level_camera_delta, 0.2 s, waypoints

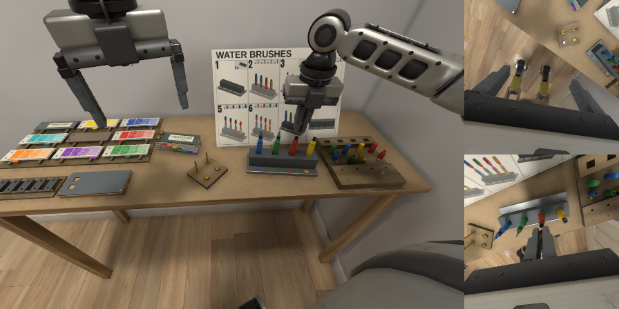R 174 294 398, 0 100 0, 100 0 -6, 6. L -135 155 256, 0 100 0, 91 0 41, 110. Camera 448, 0 71 71, 100 0 0

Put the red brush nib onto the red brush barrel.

R500506500500500500494 L500500500
